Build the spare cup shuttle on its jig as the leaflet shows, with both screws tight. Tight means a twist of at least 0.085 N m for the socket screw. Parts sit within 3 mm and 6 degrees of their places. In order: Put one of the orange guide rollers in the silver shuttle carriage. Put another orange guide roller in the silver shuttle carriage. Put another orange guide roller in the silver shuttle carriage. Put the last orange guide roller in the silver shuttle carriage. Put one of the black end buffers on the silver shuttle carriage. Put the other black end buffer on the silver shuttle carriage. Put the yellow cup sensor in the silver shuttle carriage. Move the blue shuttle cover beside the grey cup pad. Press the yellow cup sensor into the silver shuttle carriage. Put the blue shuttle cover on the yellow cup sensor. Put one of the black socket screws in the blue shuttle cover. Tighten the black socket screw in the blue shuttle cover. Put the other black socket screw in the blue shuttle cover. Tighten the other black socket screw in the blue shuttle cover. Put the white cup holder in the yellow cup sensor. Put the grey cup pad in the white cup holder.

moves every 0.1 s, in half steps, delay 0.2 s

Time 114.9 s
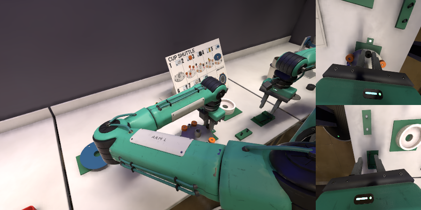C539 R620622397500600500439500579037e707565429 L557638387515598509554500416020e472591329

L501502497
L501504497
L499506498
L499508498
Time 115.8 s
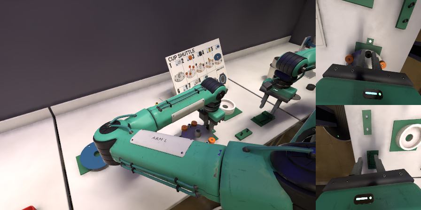C539 R620622397500600500439500579037e707565429 L557638387515598509554500416020e472591329

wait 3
L501498497
hold
L502498496
hold
L501500497
L499504498
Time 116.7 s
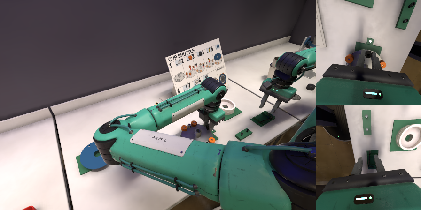C539 R620622397500600500439500579037e707565429 L557638387515598509554500416020e473591329

L499506498
L501506497
L502502499
L501502497
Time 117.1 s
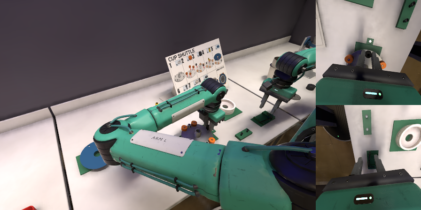C539 R620622397500600500439500579037e707565429 L557639387515598509554500416020e473591329

L499504498
L499504498
L501504497
L501504497
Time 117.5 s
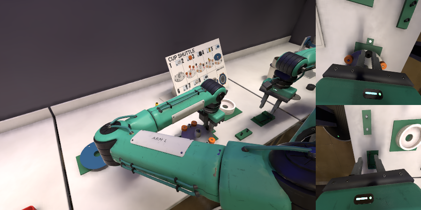C539 R620622397500600500439500579037e707565429 L557640387515598509554500416020e473592329

hold
L501502497
L501504497
hold
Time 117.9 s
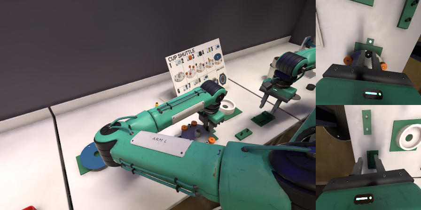C539 R620622397500600500439500579037e707565429 L557641386515598509554500416020e473592329

L501502497
hold
hold
hold
L501500497
L501498497
L499498498
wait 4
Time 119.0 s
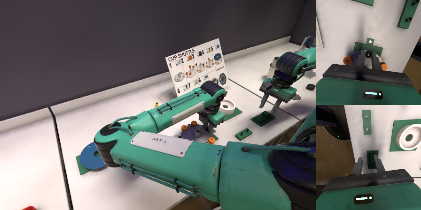C539 R620622397500600500439500579037e707565429 L557641386515598509554500416020e473593328

hold
L501496497500500500514
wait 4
L499500498
L499498498
L501494497
L501486497
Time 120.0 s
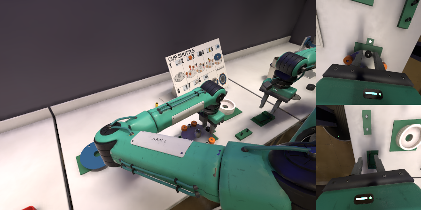C539 R620622397500600500439500579037e707565429 L557641386515598509554500416034e473593328

L501478497
L501472497
L499466498
L490462492
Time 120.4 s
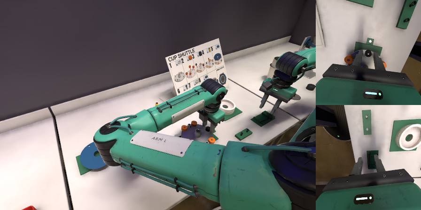C539 R620622397500600500439500579037e707565429 L557639386515598509554500416034e472591329

L478462481
L462470468499498503500
L449478459498498504500
L439488454498498504500
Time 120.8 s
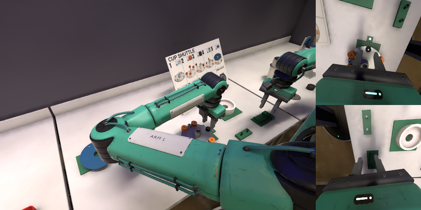C539 R620622398500600500439500579037e707565429 L555631385515598509554500416034e470588328

L430494445496496505500
L424498440496496505500
L419498436496496505500
L418500437496498505500e469470398
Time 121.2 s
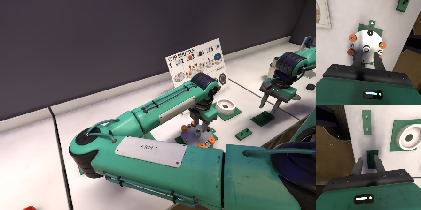C539 R620622397500600500439500579037e707565429 L542629376511599508556500417034e463584314

L418500437494498506500
L418500437494496506500
L415498436494496506500
L416498435496498505500
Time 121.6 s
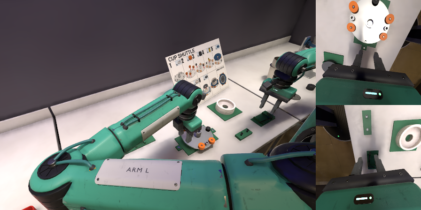C539 R620622397500600500439500579037e707565429 L525629362508600505558500418034e456578292

L420500433496498505500
L421498435496496508500
L422494437496496508500
L425496434496496505500
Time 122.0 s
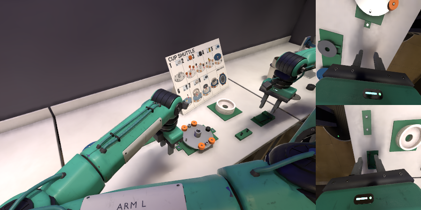C539 R620622397500600500439500579037e707565429 L507629349504600502560499420034e455572269

L432500430
L435504423
L435508420
L437510419
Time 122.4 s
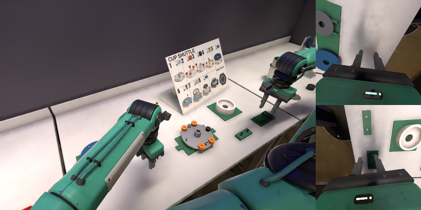C539 R620622397500600500439500579037e707565429 L491628335501600500561500421034e459564247

L440508420
L443506420e547464430
L444508422e546466436
L448508429e542472448
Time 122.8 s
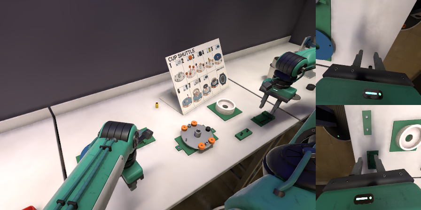C539 R620622397500600500439500579037e707565429 L477631318501600500561500421034e469554228

L453510433e537474459
L462514443e529482468
L469520453
L479530468
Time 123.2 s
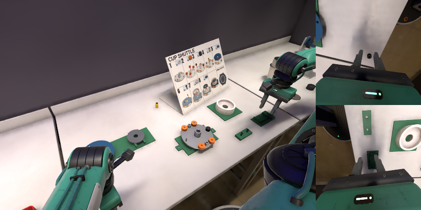C539 R620622397500600500439500579037e707565429 L465633303501600500561500421034e478547216

L488536482
L494534492
L499528496
L502518496
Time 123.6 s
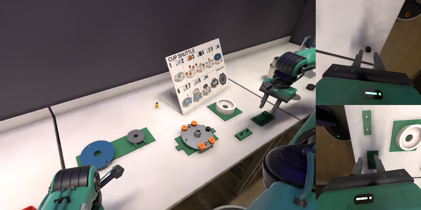C539 R620622397500600500439500579037e707565429 L460639296501600500561500421034e480545213

L502510496
L502504499
hold
hold
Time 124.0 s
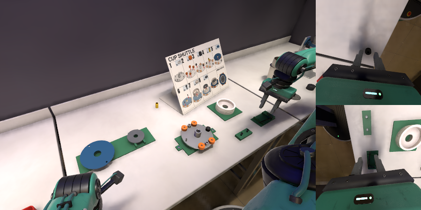C539 R620622397500600500439500579037e707565429 L460644295501600500562499421034e479545215

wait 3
L504498499
hold
L503498501
hold
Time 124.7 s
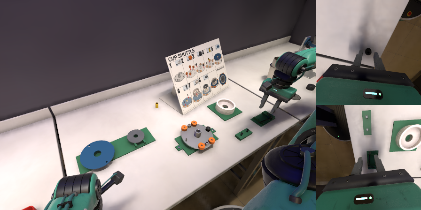C539 R620622397500600500439500579037e707565429 L460644295501600500562500421034e479546215

hold
L502502499
L502508499
L502512499
L502514499
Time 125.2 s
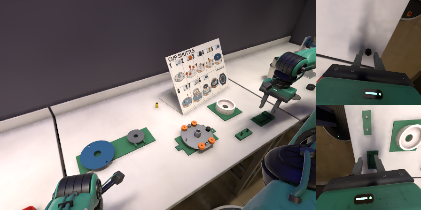C539 R620622397500600500439500579037e707565429 L460645295501600500562500421034e479546215

L502512499
L502508499
L503504498
hold
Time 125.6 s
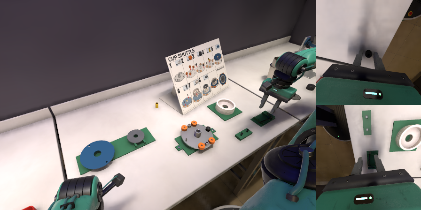C539 R620622397500600500439500579037e707565429 L459648295501600500561500421034e478546216

L502498499
hold
L502498499501500502494
hold
L502498499500500500494
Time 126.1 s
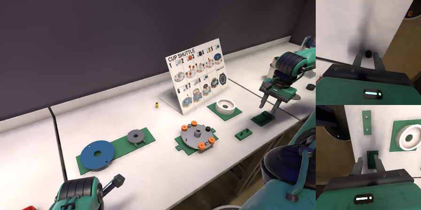C539 R620622397500600500439500579037e707565429 L459649295501600500562500421034e478546217

hold
L502498499500500500494
hold
hold
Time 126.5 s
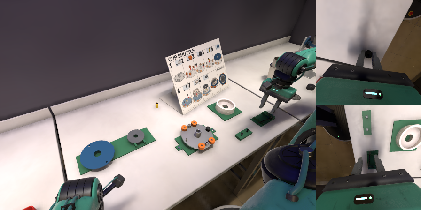C539 R620622397500600500439500579037e707565429 L459649295500600500562500421022e478546217

hold
L503492501500500500494
L504486499
L506478501
L507470503
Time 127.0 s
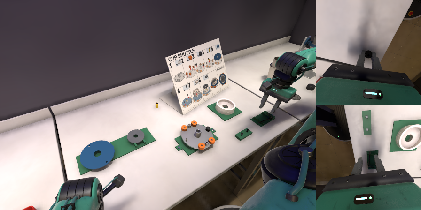C539 R620622397500600500439500579037e707565429 L459648295501600500562500421020e478546216

L505458504
L507450507e509500489
L517446518e507506488
L527446530
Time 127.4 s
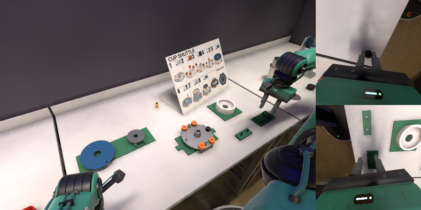C539 R620622397500600500439500579037e707565429 L460642296500600500562500421020e479545215

L539460548
L550476565
L557488575
L559494578
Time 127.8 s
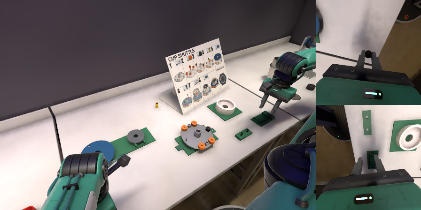C539 R620622397500600500439500579037e707565429 L465632302500600500562500421020e479547215

L559496578
L560496580
L560494580
L563494581
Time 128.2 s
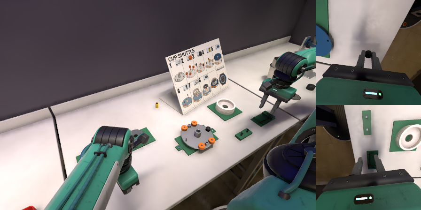C539 R620622397500600500439500579037e707565429 L477631319500600500562500421020e468554228

L569496579
L572498577e467546613
L576496572e475540618
L577494566e483534619
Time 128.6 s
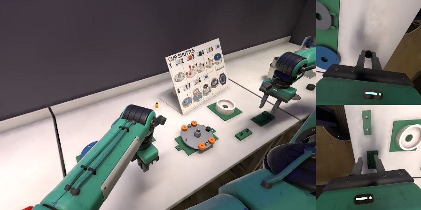C539 R620622397500600500439500579037e707565429 L490630336500600500562500421020e459565249

L580496562
L582498563
L579498561
L573498560
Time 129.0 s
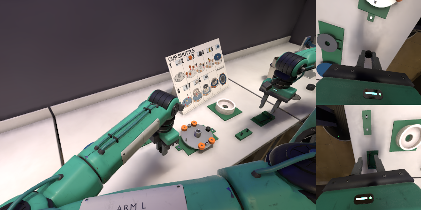C539 R620622397500600500439500579037e707565429 L506629351500600500562500421020e455572273

L565502555
L560506547
L549512537
L538520528
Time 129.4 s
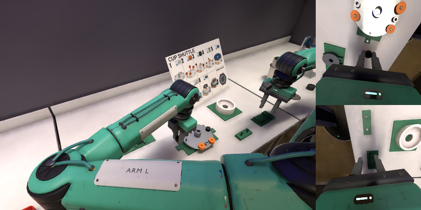C539 R620622397500600500439500579037e707565429 L522630364500600500562500421020e457579297

L521526517
L512526507
L504520499
L502512499
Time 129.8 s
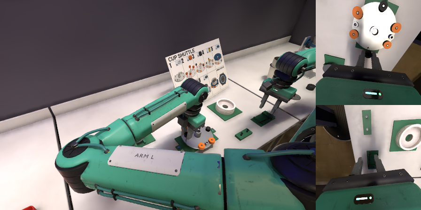C539 R620622397500600500439500579037e707565429 L530634370500600500561500421020e461584308

hold
hold
hold
hold
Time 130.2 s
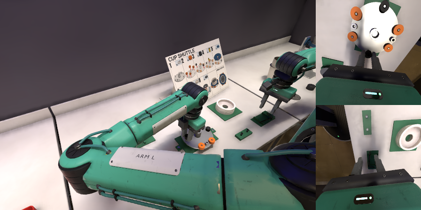C539 R620622397500600500439500579037e707565429 L530637371501600500562500421020e461586308

hold
L498500497
hold
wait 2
L502500499
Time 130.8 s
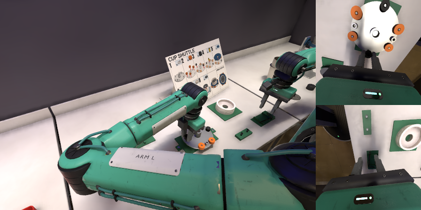C539 R620622397500600500439500579037e707565429 L530637371501600500562500421020e461585308

L500502500
L500504500
L502504499
L502504499
L501504497
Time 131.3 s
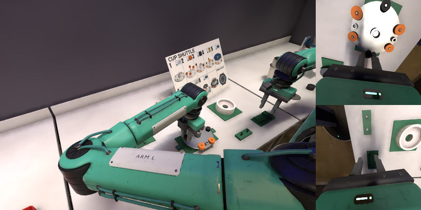C539 R620622397500600500439500579037e707565429 L530638371501600500562500421020e461586308

L501504497
L501504497
L502504499
L502504499
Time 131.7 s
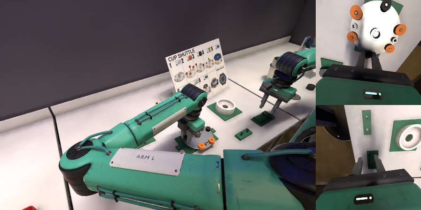C539 R620622397500600500439500579037e707565429 L530639371500600500562500421020e462586308

hold
L501504497
L501504497
L501504497
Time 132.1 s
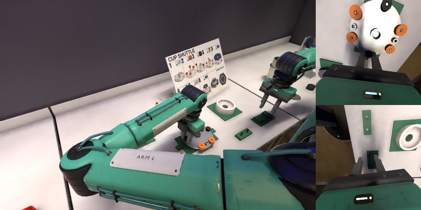C539 R620622397500600500439500579037e707565429 L530640371500600500562500421020e462587308

L502504499
L502504499
L502504499
hold
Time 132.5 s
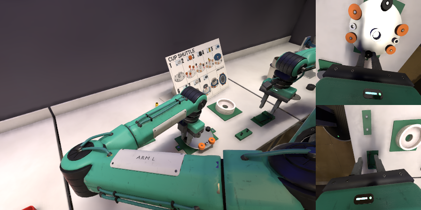C539 R620622397500600500439500579037e707565429 L530641371501600500562500421020e462587308

L501502497
hold
hold
hold
hold
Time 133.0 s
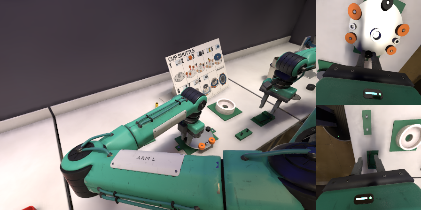C539 R620622397500600500439500579037e707565429 L530642371500600500562500421020e462588307

L500498500
L500496500e501494504
Le501494504
L502496499
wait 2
L501496497500500500500
hold
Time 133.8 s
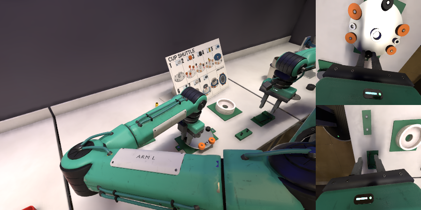C539 R620622397500600500439500579037e707565429 L530642371500600500562500421020e462587308

L502498499
L502498499
hold
L501498497500500500515
L501498497500500500513
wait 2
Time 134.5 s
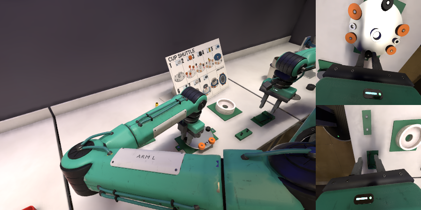C539 R620622397500600500439500579037e707565429 L530642371500600500562500421031e462587308

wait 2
L502498499
L502492499
L502486499
L501474497
L500460500
L493448507
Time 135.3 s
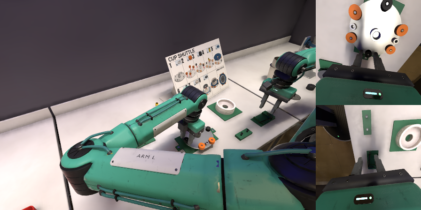C539 R620622397500600500439500579037e707565429 L530640371500600500562500421033e462586308

L485444517502500499500
L466456539504500495500
L449470560504500492500
L440480573506500491500
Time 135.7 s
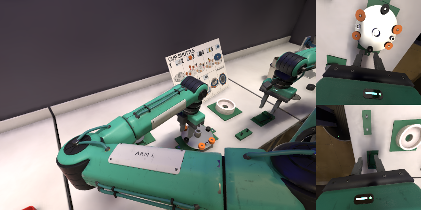C539 R620622397500600500439500579037e707565429 L529632372500600500562500421033e461582309

L439486579509500492500e499488506
L439488579511500491500e501490509
L441490577509500489500e504498514
L446492581509500492500e509500528
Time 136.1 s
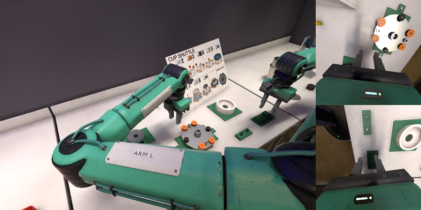C539 R620622397500600500439500579037e707565429 L517626388507600504561499421033e460579309

L449496586506500494500
L458500593505500497500
L466506597
L472512595
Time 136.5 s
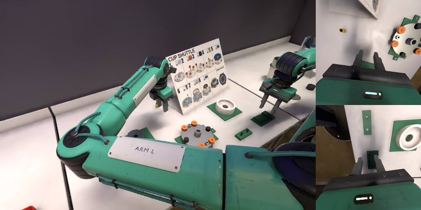C539 R620622397500600500439500579037e707565429 L506625403513599509561499421033e462579315

L479518588
L489532570
L498546547
L505548526e522516526
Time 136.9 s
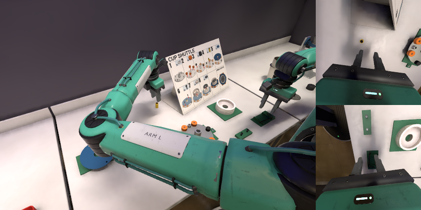C539 R620622397500600500439500579037e707565429 L499626423515598510561499421033e469580329

L508542512e514512514
L508528504
L506518501
L503506501
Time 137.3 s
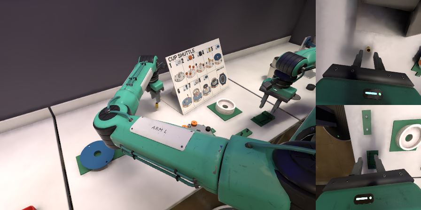C539 R620622397500600500439500579037e707565429 L498636433514598511561500421033e473582335

hold
hold
L501504497
L501510497
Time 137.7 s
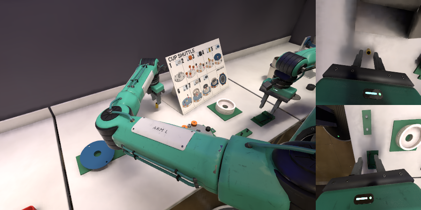C539 R620622397500600500439500579037e707565429 L499639434514598511561500421033e474584336

L501516497
L501518494
L501516494
L501510497
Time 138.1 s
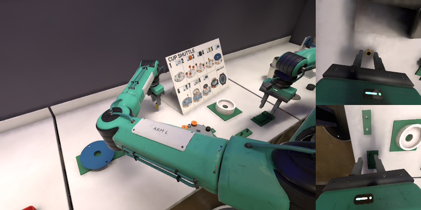C539 R620622397500600500439500579037e707565429 L499642433514598511561500421033e474585336

L502504499
hold
hold
hold
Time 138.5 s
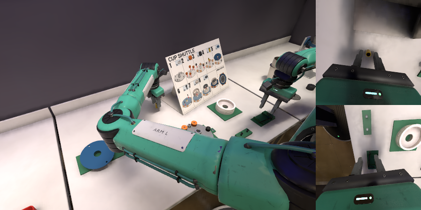C539 R620622397500600500439500579037e707565429 L499644433514598511561500421033e475586335

L501498497500500500494
hold
hold
L499498498500500500494
hold
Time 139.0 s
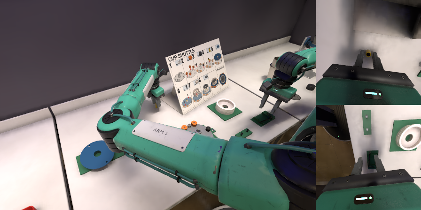C539 R620622397500600500439500579037e707565429 L499644433514598511561500421027e475586335

L501498497500500500494
hold
L501498497500500500495
hold
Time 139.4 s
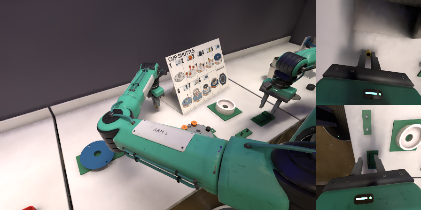C539 R620622397500600500439500579037e707565429 L499644433514598511561500421015e475586335

L502498499500500500495
L502498499500500500504
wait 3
L498492497
L497484495
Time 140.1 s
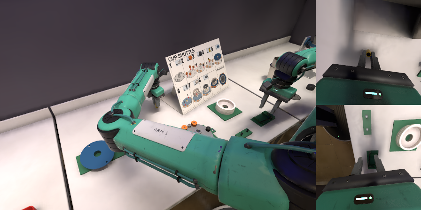C539 R620622397500600500439500579037e707565429 L499644433514598510561500421014e475586335

L496472493
L494462492
L495446489
L498436482
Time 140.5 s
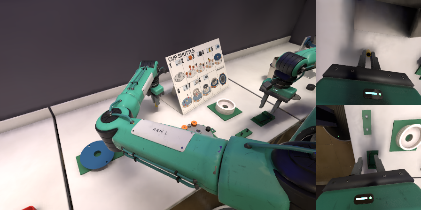C539 R620622397500600500439500579037e707565429 L499640432514598511561500421014e474585335

L509434463
L522440440e470474462
L535456419
L544472411
